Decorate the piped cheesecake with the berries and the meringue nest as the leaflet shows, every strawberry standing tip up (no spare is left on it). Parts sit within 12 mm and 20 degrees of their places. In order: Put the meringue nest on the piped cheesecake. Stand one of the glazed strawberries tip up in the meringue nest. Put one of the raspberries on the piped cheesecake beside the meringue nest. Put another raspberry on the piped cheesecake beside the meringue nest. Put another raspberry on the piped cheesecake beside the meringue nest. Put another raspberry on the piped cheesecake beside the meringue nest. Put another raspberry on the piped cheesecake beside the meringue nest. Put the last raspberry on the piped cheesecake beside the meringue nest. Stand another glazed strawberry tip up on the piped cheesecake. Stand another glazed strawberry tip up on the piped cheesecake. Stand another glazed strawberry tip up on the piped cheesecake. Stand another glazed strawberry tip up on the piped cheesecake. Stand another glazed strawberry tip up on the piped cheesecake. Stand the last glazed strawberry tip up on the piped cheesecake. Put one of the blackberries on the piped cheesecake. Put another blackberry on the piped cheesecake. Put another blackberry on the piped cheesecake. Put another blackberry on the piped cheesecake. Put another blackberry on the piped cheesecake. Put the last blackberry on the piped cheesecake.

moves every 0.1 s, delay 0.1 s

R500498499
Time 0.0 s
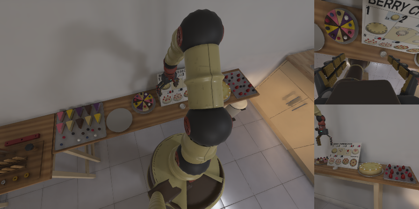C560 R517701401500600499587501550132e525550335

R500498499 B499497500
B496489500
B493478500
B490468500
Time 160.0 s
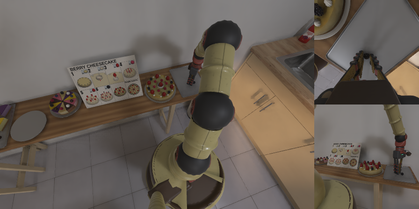C560 R563706426500600499546501589021e548564351

R499473499500499500500
R499460501500496500500
R500454502500493500500
R500461501500491500500
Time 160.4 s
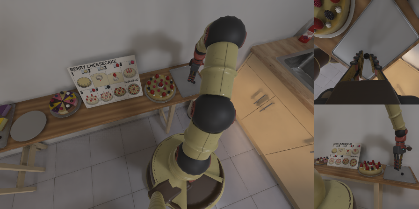C560 R563694426500600500543500590021e547559347

R500473499499491500500
R500486499499494500500
hold
hold
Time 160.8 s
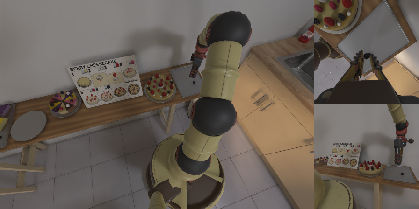C560 R563685427500600499534501594021e546554343

hold
R489487499501499500500
R477477500
R461472502500498499500
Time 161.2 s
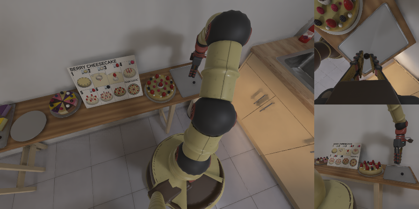C560 R560682427500600500533500594021e545554342

R451477503
R445482506500498500500
R445487507500498501500
R444492508
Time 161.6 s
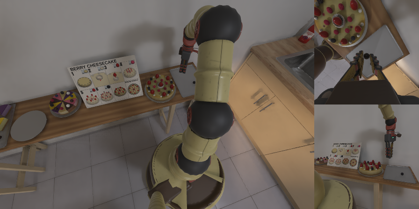C560 R541674430501600500530500595021e537550340

R444497509500499501500
R444507509500498501500
R447516508500498501500
R462529505
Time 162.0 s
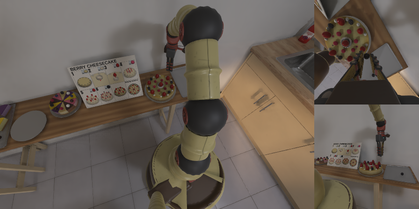C560 R518675433501600499528501596021e527551342

R479537503501499501500
R492538501
R498531500
R501521498
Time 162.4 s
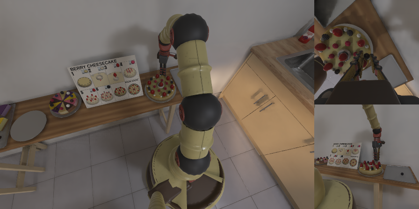C560 R509690435500600499527501596021e522559349

R500513498501500500515
R500505498500500500507
R499501498500500500500
hold
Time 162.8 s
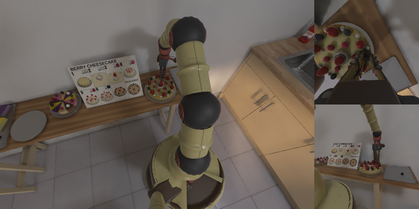C560 R509695435500600499527501596021e521562351

hold
hold
hold
hold
R499483498
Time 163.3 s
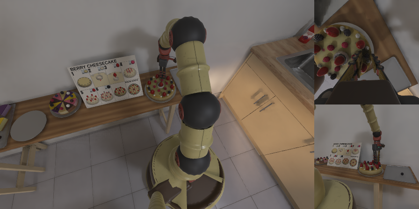C560 R509695435500600499527501596028e521562351

R499468497500500500504
R505454498501502500500
R515455497500504500500
R532467497500507500500
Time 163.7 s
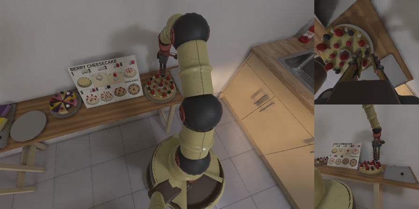C560 R510685434500600500528500596028e523557347

R546487494499509500500
R553504491499509500500
R553511491500509500500
R552517491500509499500
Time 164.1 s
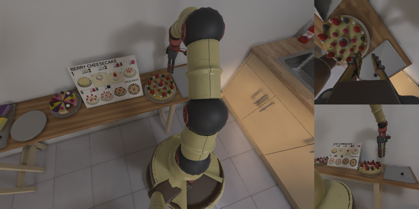C560 R526678433500600500538501592032e530552343

R550519493500509499500
R549521495500509499500
R550522496500509499500
R553522494500509499500
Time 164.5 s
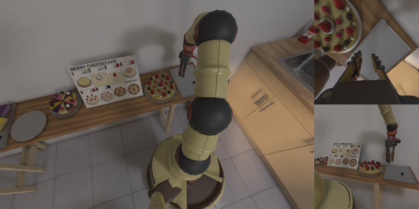C560 R547686431499600499550501587032e539555345

R553520493500509499500
R543513493501508499500
R529506495501507499500
R514500497
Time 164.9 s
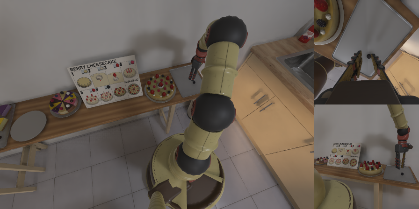C560 R567695428499600499561501580032e549560348

hold
hold
R499498499500501500500
R500498499
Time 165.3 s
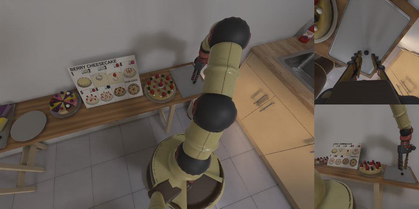C560 R571696428500600500563500577032e551561348

R500498499500500500500
R500500499
R500508498
R500517497
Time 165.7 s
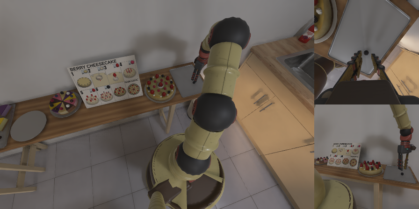C560 R571696428500600499564501577032e551561348

R501521496
R501518497500500500491
R500512498
R499507498
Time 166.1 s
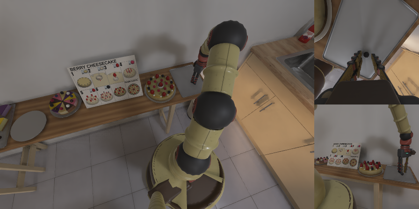C560 R572704428500600499564501577032e552565351

R499503499
hold
R500498499
R500497499500500500494
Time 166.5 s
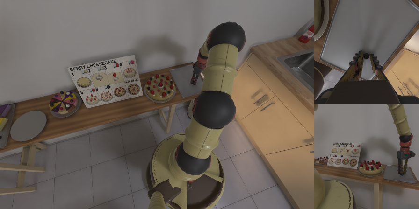C560 R572706428500600499564501577023e552566352

hold
hold
hold
R500496498501500500495
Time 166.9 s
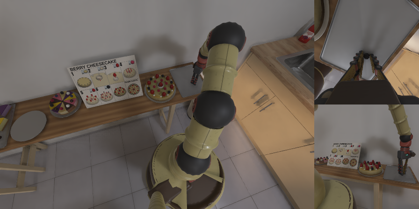C560 R572706428500600499564501577021e552566352

R500486499501498500500
R500472499500495500500
R500459498500493500500
R500455496500493500500
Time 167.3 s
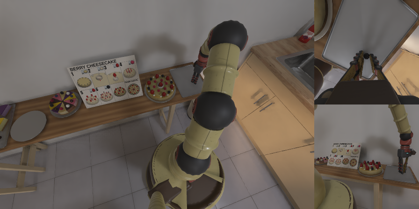C560 R572701428500600500561500579021e552563350

R500461497500494500500
R500472498499494500500
R500486499
R499495499
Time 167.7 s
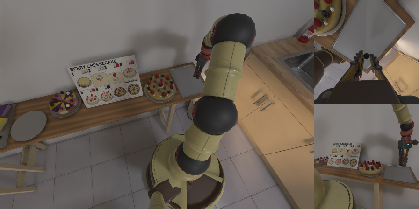C560 R572686427500600500553500585021e550556344

hold
hold
R488490493500498500500
R476483487500496500500
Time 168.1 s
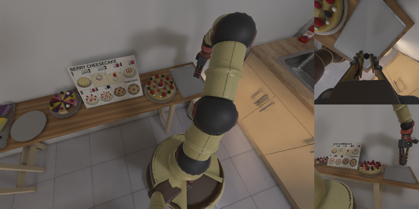C560 R572685427500600499552501585021e550555343

R462481481501494500500
R453485476500494500500
R448491474499494500500
R448494474499494501500
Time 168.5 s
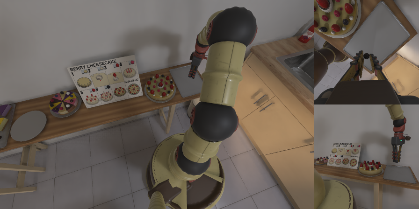C560 R558679420501600500546500589021e543548336

R448496473499493501500
R448496472500494501500
R448496471500494501500
R448497471500494501500
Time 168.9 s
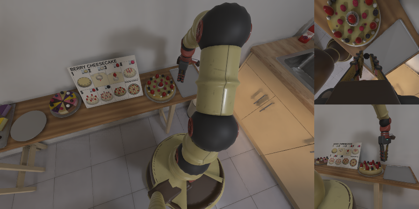C560 R537678410501600500538500593021e534543327

R448499472499493501500
R448501474499493501500
R449502473499494501500
R453505473500494501500
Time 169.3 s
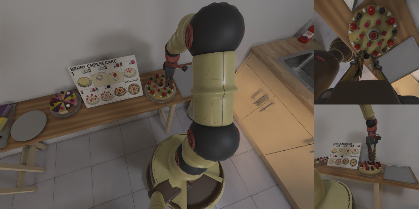C560 R515678399501600500529500596021e526540320

R464517479500495501500
R477528488499496501500
R489533496
R497530499
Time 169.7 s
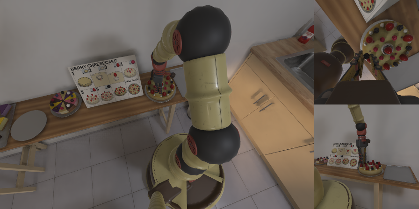C560 R500684391501600500522500598021e520541320

R501522499
R502512498501500501514
R502504498501500500507
hold
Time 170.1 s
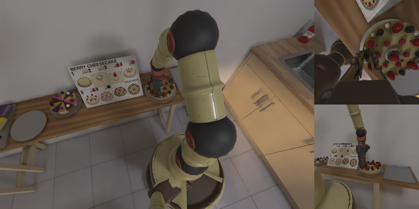C560 R499695390500600499521501598021e518545324

hold
R500499500
hold
hold
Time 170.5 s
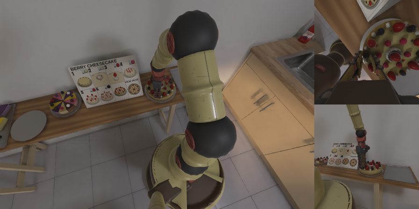C560 R499695390501600499521500598028e518545325

hold
hold
hold
R501499500
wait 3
R502483500
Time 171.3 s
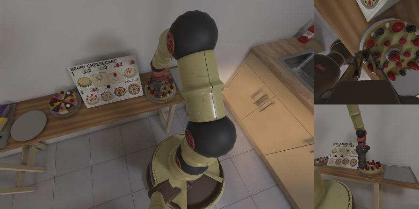C560 R499695390501600499521501598028e518546325

R504465501500501500540
R505450503500502501540
R509447504500504500540
R520451511500507500540
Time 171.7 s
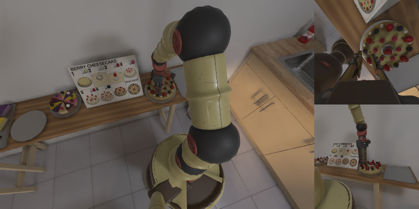C560 R501681391500600500523500597032e521541319

R533458518500510500540
R545468522499511500540
R550476522499511500540
R542484518500511500540
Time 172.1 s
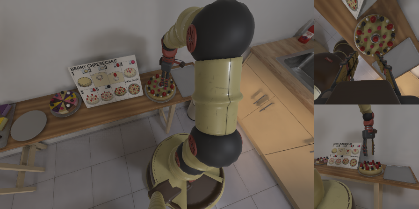C560 R515665398499600499536501593065e527536313

R530491512500509499540
R515495505500506498540
R505498501500502499540
R499498499501500499536
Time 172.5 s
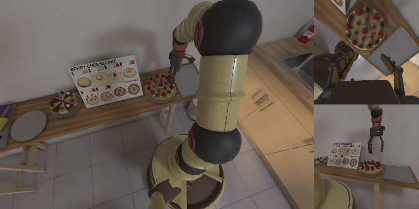C560 R525662403500600499546501589100e530536315

hold
R500498498
hold
hold
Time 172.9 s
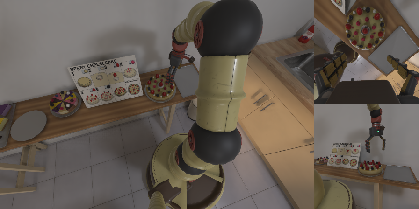C560 R525662403500600500546500589132e530536315

hold
hold
hold
hold
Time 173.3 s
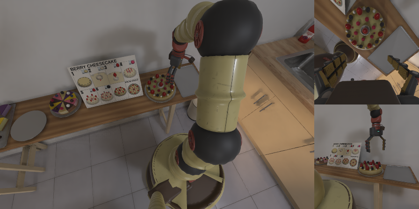C560 R525662403500600499546500589132e530536315

hold
hold
hold
hold
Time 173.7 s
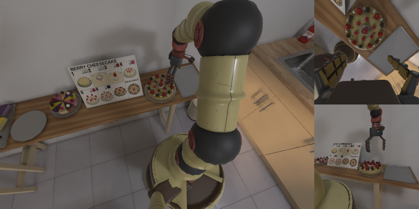C560 R525662403500600500546500589132e530536315

done
